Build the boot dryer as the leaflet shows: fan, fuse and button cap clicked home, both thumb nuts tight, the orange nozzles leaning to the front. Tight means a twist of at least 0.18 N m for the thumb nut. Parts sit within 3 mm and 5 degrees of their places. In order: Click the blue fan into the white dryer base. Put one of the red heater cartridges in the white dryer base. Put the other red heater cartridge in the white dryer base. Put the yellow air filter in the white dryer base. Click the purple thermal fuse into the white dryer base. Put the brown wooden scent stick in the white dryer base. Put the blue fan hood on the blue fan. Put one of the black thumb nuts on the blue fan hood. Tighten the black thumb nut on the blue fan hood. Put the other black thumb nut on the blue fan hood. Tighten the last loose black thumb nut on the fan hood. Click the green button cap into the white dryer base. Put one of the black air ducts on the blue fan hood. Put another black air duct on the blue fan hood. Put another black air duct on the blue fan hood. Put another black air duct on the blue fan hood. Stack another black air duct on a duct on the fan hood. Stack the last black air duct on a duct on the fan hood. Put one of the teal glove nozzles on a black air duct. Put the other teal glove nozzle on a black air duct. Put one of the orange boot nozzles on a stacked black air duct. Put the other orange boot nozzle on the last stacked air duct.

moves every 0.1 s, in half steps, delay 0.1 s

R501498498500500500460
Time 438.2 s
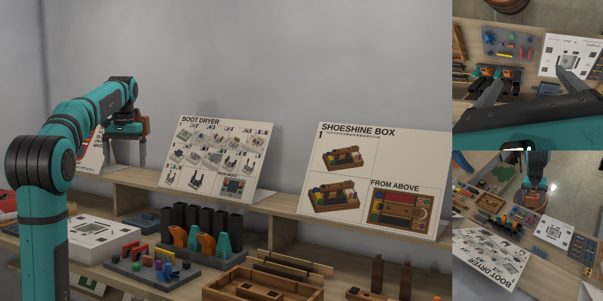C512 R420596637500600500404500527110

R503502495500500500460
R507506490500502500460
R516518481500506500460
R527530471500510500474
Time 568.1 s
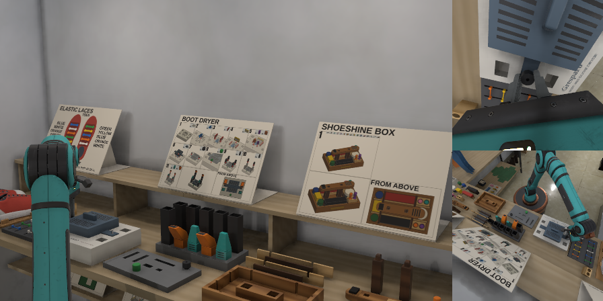C512 R356661694500600500488500401025

R501496498500566500500
R501496498500584500500
R501496498500598500500
R503496497500602500500
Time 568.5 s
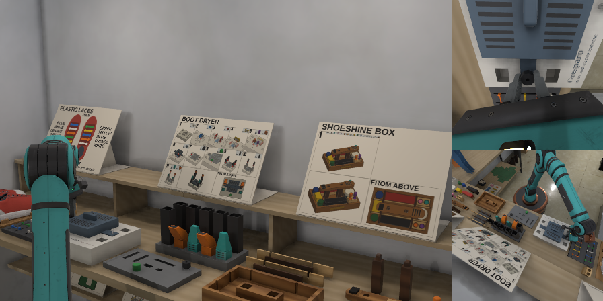C512 R356661694500600500445500417025

R503496497500602500500
R502496496500602500497
R502496496500602500497
R502496496501602498497
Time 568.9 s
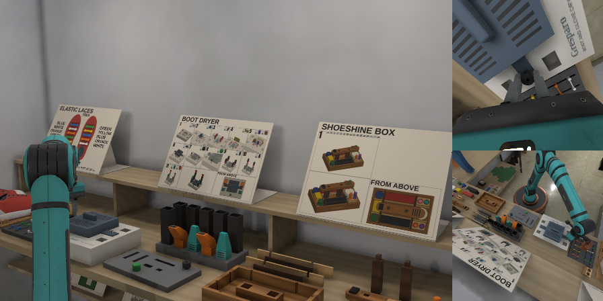C512 R356661694499600500409499458024

R501496498501602498500
R501496498500602500500
R503496499500604500500
R503496499500600500500
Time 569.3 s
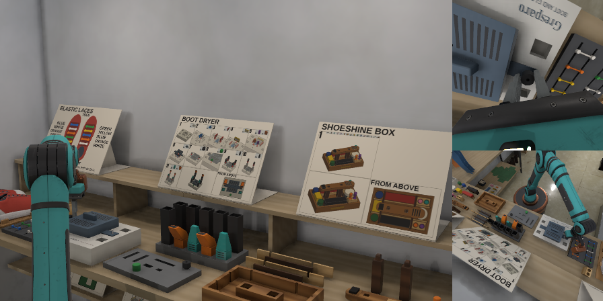C512 R355660693500600500404500526026

R503496499500586500500
R503496499500566500500
R502496496500538500500
hold
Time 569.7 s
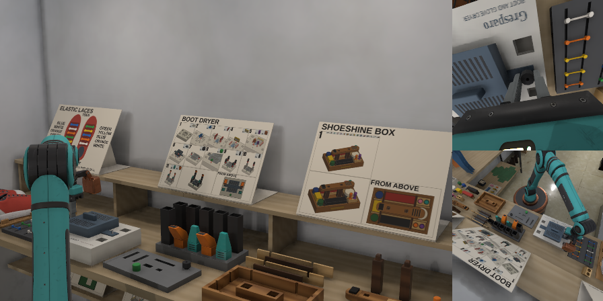C512 R356660694500600500422500563026

R502496496500506500500
hold
hold
R502496496500508500500
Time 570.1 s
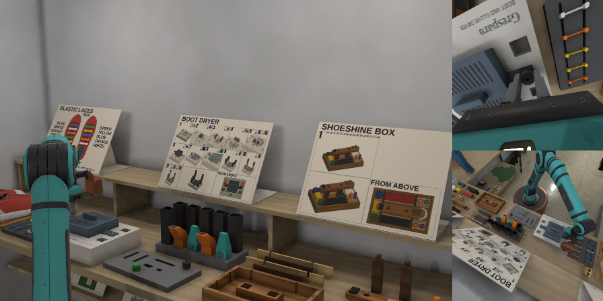C512 R356660694500600500425500566025

R502496496500516500500
R502496496500528500500
R503496497500536500500
R503496499500534500500
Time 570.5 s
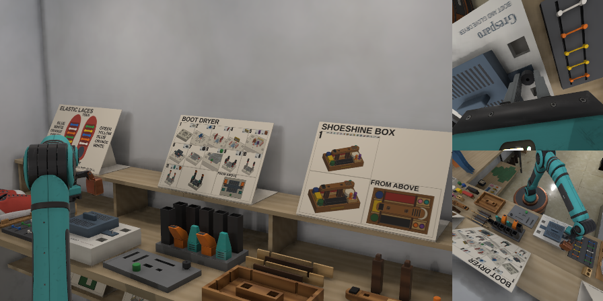C512 R355660694500600500433500574026

R503496499500528500506
hold
R502496496500508500500
hold
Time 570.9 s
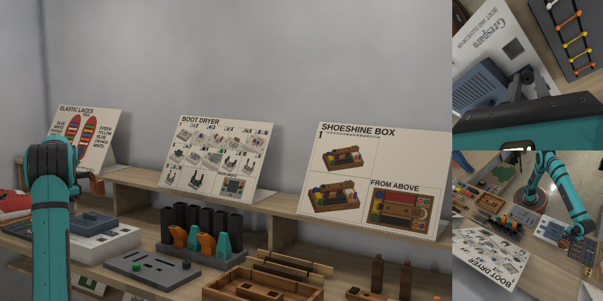C512 R356660694500600500444500583026

hold
hold
hold
R502496496500500500504
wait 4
R502496496500508500500
R502496496500516500500
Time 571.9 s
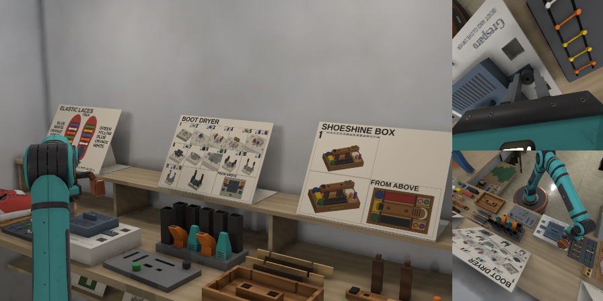C512 R356660694500600500447500585026

R502496496500528500500
R502496496500536500500
R502496496500540500500
R502496496500540500500
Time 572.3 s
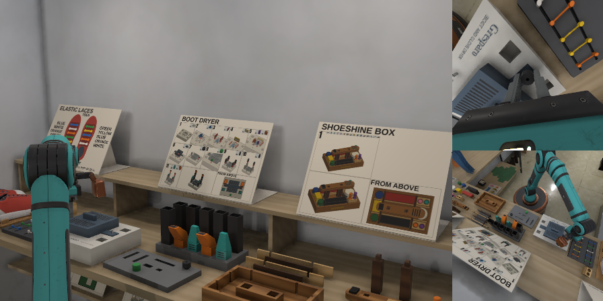C512 R355660694500600500466499594025

R502496496498534499500
R502496496498526499504
R502496496498516499500
hold
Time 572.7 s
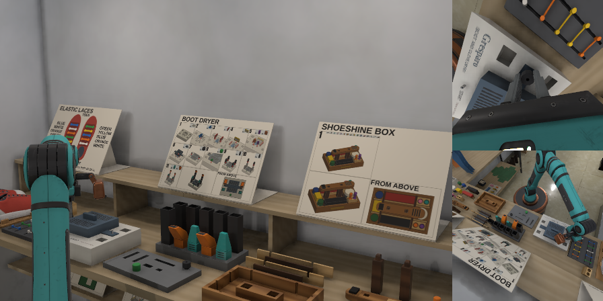C512 R355660694500600500479500598024

R503496497500504500500
hold
R503496497500502500504
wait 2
R503496497500508500500
R503496497500516500500
